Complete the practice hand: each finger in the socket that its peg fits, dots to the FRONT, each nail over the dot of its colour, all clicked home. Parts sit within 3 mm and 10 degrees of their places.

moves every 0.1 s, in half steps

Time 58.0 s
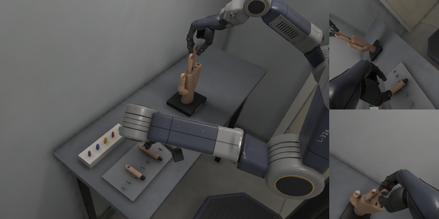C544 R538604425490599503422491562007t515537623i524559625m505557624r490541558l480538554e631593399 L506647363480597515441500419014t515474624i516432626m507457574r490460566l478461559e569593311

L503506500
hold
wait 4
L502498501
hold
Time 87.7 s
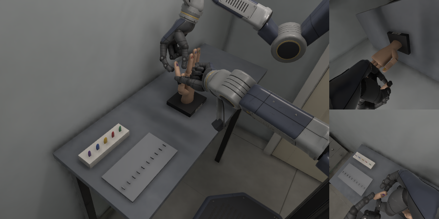C544 R521607406523574437419551530030t515524625i523569626m506570625r490540566l479539560e601584411 L525614399420528553440461430003t515467624i516442625m507456564r490458557l478459552e598586296

Li501508498m500499499
hold
Lt500493498i501507498
R501500498t500506500i500493500m500495500 Lt500496499i500505499m500500501r500501501l501500501
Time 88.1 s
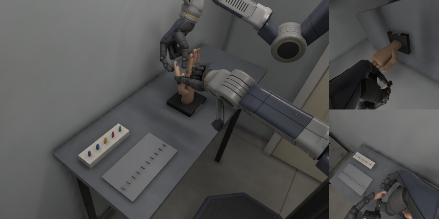C544 R521607406523574437419551530030t515524625i523569626m506570625r490540566l479539560e601584411 L525614399420528553440461430003t515466624i516441625m507455563r490457556l478459551e598586296

R503504500 Lt500497499i500504499m500501503r500501502l501501502
Rt500506499i500493499m500495500 Lt500498499i500503499m500501504r500501503l501501503
R504502498t500505499i500493499m500495500 Lm500501504r500501503l500501503
Rt500505500i500494500m500495500 Lt500498499i500502499m500501504r500501503l500501503
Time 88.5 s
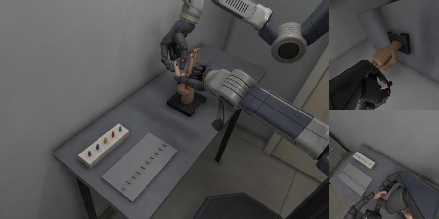C544 R522608406523574437419551530014t515532624i524559625m506563625r490540566l479539560e602584411 L525614399420528553440461430004t515467624i516441625m507456567r490459560l479460554e598586296

R501500498t500503500m500495500 Lt501497499r500501503
R501500498t500498500i500501500m500495500 Lt501493498i501506498r500500501
Rt500501500i500497499m500499500 Lt501491498i501508498m500499498r499499498l500499498
Rt501513496i499492497m500496497r500500498l500500499 Li502509498m500500497r500500497l501499498
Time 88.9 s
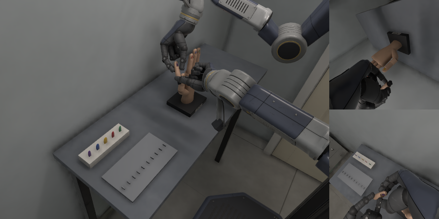C544 R521608406523574437419551530011t515532624i524558626m506558625r490540566l479539560e602584411 L525614399420528553440461430002t515466624i516441625m507456568r490458560l478460555e598586296

Rt503525491i498486495m499491495r500500497l500500497 L504498498t500496499i500504499m500500499r500500499l500500499
Rt504531486i496483493m499488494 L505498496t500501500i500500499m500500502r500500502l500501501e509498505
Ri496482493r500500497l501500497 L505498496t500502500i499498500m500500502r500500502
Rt503520492i496484494m500495498r500500497 Lt500503500i500497500l500500501
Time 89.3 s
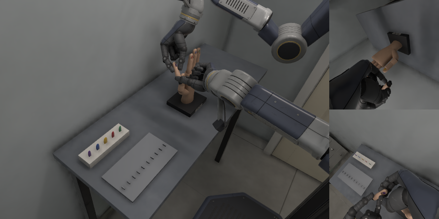C544 R522608406523574437419551530003t514538623i525558626m505554623r490540563l479539556e602584411 L526613399420528553440461430005t515468624i515440626m507456569r490459561l478461555e600586296

Rt503517493m500496498r500500497l500500498 Lt500504500i499496500l500500501
Rt504516494r500500497l500500498 Lt500507500i499493500m500500502r500501501l500500502
Rt504516494m500497499r500500497l500500498 Lt500505500r500500502
Rt503515495i496484494m500498500l501499500 Li500495500m499501503r500501503
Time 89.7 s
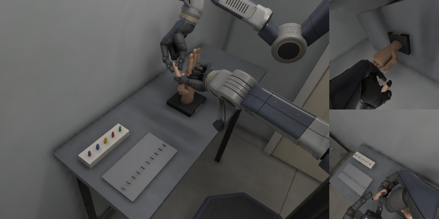C544 R521608406523574437419551530003t515538623i525559626m505553623r491540559l479539554e602584411 L526614399420528553440461430014t515474624i515433626m507456571r490459563l478461557e600586296

Lt500501500m499500502r500500502l501500502
Lm499500502r500500502
Rt503516494 Lm500499502r500500502
Ll500500501
Lm500500501
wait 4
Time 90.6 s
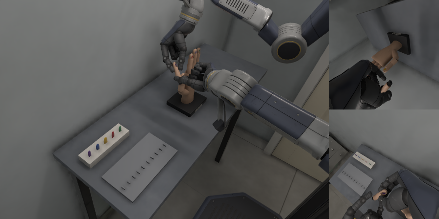C544 R521608406523574437419551530004t514537623i524558626m505553623r491540559l480538554e602584411 L526614399420528553440461430016t515475624i515431625m506457574r490460566l479461559e600586296

L515494487
R500498500 L530490475501498498500
R498496506506502502500 L526492467504494495500
R495492514512504504500 L511496466506488489500
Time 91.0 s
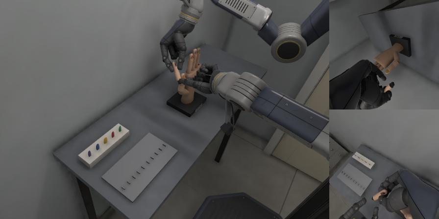C544 R521608407522575438419550531004t514537623i524558626m505553623r491540559l480538554e601584411 L530612394419529551441463428016t515475624i515431625m506457574r490460566l479461559e605583293

R500484526520506507500 L495500471508480483500
R508476536525508510500 L481506478510476480500
R515470542528508509500 L471508482510474480500
R519466545531510509500 L465510480510474477500
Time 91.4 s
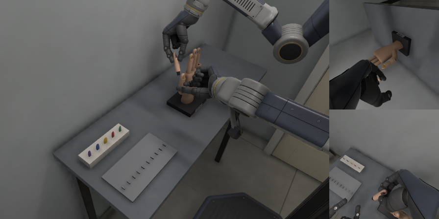C544 R522604415514586452418538544004t514537623i524558626m505553623r491540559l480538554e604585412 L526614389416537540450477416016t515475624i515431625m506457574r490460566l479461559e609581294

R524468544533510510500 L462512481511474479500
R528472542531510512500 L460512479511474479500e503504532
R532480540531510512500 L460512479511474479500e502506537
R536490538533508510500 L459514481511474479500
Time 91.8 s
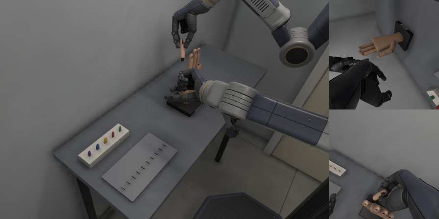C544 R527598425503596473420518557004t514537623i524558626m505553623r491540559l480538554e610588410 L517617384417549527465492407016t515475624i515431625m506457574r490460566l479461559e610582301

R542498537533510510500 L459514481510474477500
R544504534533510510500 L459512481510474477500
R544510534530510510500 L460512479511474479500
R541510529528508509500 L460512479511474479500
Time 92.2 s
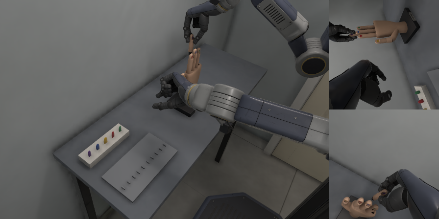C544 R535599434495600495424499565004t514537623i524558626m505553623r491540559l480538554e622592404 L509620380421560516482503402016t515475624i515431625m506457574r490460566l479461559e607584308

R535514517521506506500 L459512478511474479500
R528520506512504504500 L456514479511476479500
R523526493506502502500 L456512479511476479500
R521528483 L459510478511474479500e473512525
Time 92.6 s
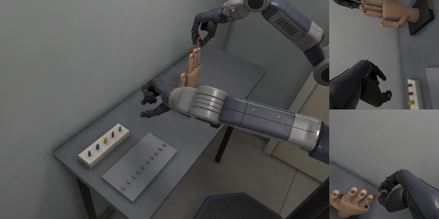C544 R542604437490599509427487567003t514537623i524558626m505553623r491540559l480538554e633593398 L498624375432573507505514401016t515475624i515431625m506457574r490460566l479461559e602587313

R517528481 L457510480510474480500e469512521
R515524484 L457512480510474477500e460514512
R509514489 L456512479510474477500
R504504495 L456512476511474479500
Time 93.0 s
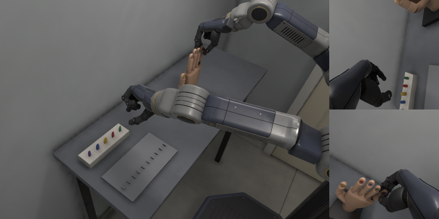C544 R545609434490599509427487567003t514537623i524558626m505553623r491540559l480538554e639593395 L489627370445583500528519406016t515475624i515431625m506457574r490460566l479461559e593590316

L457512477511474479500
L457514480511474479500
L457514480511474479500
L457512480511474479500
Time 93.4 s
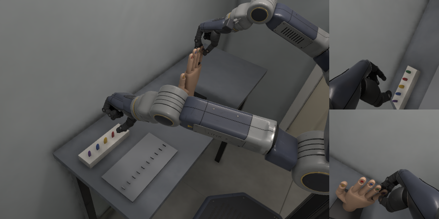C544 R545609434490599509427487567003t514537623i524558626m505553623r491540559l480538554e639593394 L479631365460591498549520415016t515475624i515431625m506457574r490460566l479461559e581593312

L456512479511474479500
L457512477511474479500
L457514477511474479500
L459514478511474479500
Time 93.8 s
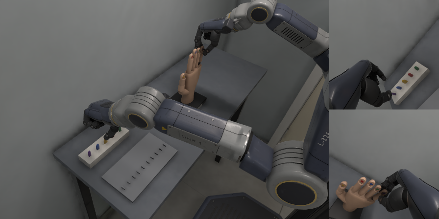C544 R545609434491599509427487567003t514537623i524558626m505553623r491540559l480538554e639593394 L470635360476597499568516429016t515475624i515431625m506457574r490460566l479461559e567593306

L459514481511476479500
L461516482510476480500
L467522484509480485500
L475528486506486489500
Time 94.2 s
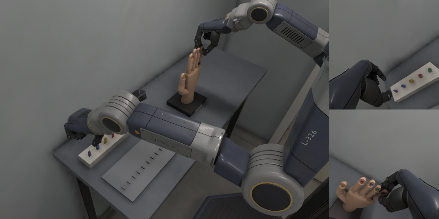C544 R545609434491599509427487567003t514537623i524558626m505553623r491540559l480538554e639593394 L461639357491599504582510443016t515475624i515431625m506457574r490460566l479461559e556591303

L487532490502492494500
L498530496
L501518498e495498494
hold
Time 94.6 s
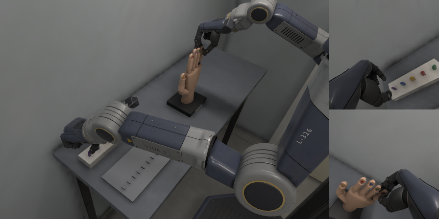C544 R545609434491599509427487567003t514537623i524558626m505553623r491540559l480538554e639593394 L460645355494600505584508446016t515475624i515431625m506457574r490460566l479461559e553591302

hold
hold
Lt500502500i499498500
Lt500509502i499489502
Lt500522502i499477501
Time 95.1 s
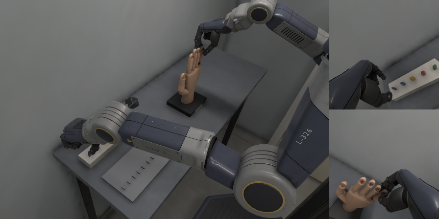C544 R545609434491599509427487567003t514537623i524558626m505553623r491540559l480538554e639593394 L459646355493600505584508446025t514480625i514424627m506457574r490460566l479461559e553590302

Lt500530500i500470499
Lt501528497i501476496
Li501486497
hold
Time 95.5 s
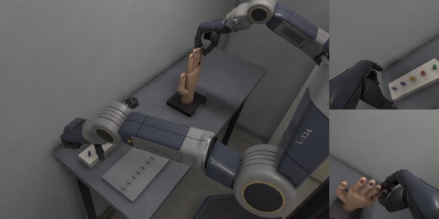C544 R545609434491599509427487567003t514537623i524558626m505553623r491540559l480538554e639593394 L459646355493600505584508446070t515511623i515394624m506457574r490460566l479461559e553590302

hold
hold
R502498501 Lt500492501i500508502
R500498503 Lt500489501i500512502
R500498503 Lt500486501i500512501
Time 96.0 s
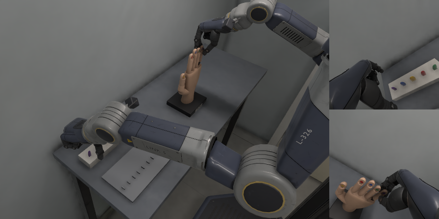C544 R545609434491599509427487567003t514537623i524558626m505553623r491540559l480538554e638593395 L459646355493600505584508446057t515503624i515404626m506457574r490460566l479461559e553590302

Lt500489497i500512494
Lt500489490i500511489
Lt500488483i501512483
Lt500491486i501510488
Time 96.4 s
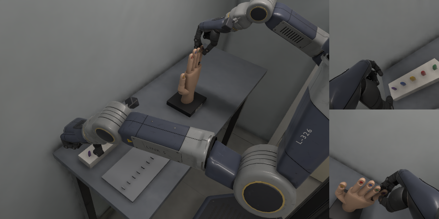C544 R545609434491599509427487567003t514537623i524558626m505553623r491540559l480538554e638593395 L459646355493600505584508446036t516489615i515419614m506457574r490460566l479461559e553590302

Lt500489491i501510493
Lt501489497i501510499
Lt501490499i501512500
Lt501491500i500505500
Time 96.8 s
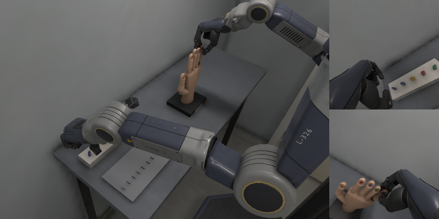C544 R544609434491599509427487567003t514537623i524558626m505553623r491540559l480538554e638593395 L459646355493600505584508446016t517476607i517432608m506457574r490460566l479461559e553590302

Li501505500
Lt501496500
Lt500505499i501503499
Lt500502499i501505498m500500498r500500498l500500498
